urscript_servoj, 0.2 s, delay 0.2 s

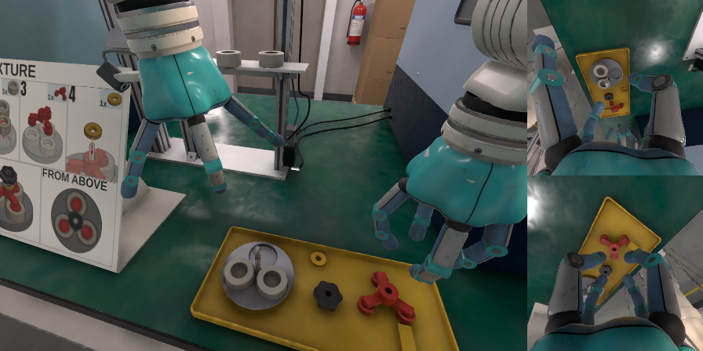R joints 64 39 -74 117 70 -88 -76, 346 -117 120, -1 0 -100, -97 26 1, 38, tips 0 -26 123, 26 0 123, 0 26 123, -26 0 123. L joints 94 50 -99 122 -95 58 125, 370 123 178, 6 -13 -99, 83 56 -2, 52, tips 0 32 123, 90 0 113, 0 -33 123, -89 0 115. Torso joints 472. Base. Head 12 36. Camera 162 18 331, 79 16 -59, 20 -98 0
servoj([1.1118, 0.6839, -1.2861, 2.0344, 1.2286, -1.5410, -1.3343]) # right
rq_move(178) # right
set_thumb([0.000, -0.026, 0.123]) # right
set_index([0.026, 0.000, 0.123]) # right
set_middle([0.000, 0.026, 0.123]) # right
set_ring([-0.026, 0.000, 0.123]) # right
servoj([1.6401, 0.8736, -1.7338, 2.1240, -1.6661, 1.0044, 2.1865]) # left
rq_move(150) # left
set_thumb([0.000, 0.032, 0.123]) # left
set_index([0.090, 0.000, 0.113]) # left
set_middle([0.000, -0.033, 0.123]) # left
set_ring([-0.089, 0.000, 0.115]) # left
set_torso([0.472])
set_base([0.000, 0.000, 0.0000])
set_head([0.2018, 0.6304])

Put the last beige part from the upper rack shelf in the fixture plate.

servoj([1.0515, 0.6381, -1.3487, 1.9493, 1.1284, -1.4707, -1.3657]) # right
servoj([1.7708, 1.0292, -1.6239, 2.0673, -1.3794, 1.1640, 2.0687]) # left
rq_move(148) # left
set_thumb([0.000, 0.033, 0.123]) # left
set_index([0.096, 0.000, 0.108]) # left
set_ring([-0.095, 0.000, 0.109]) # left
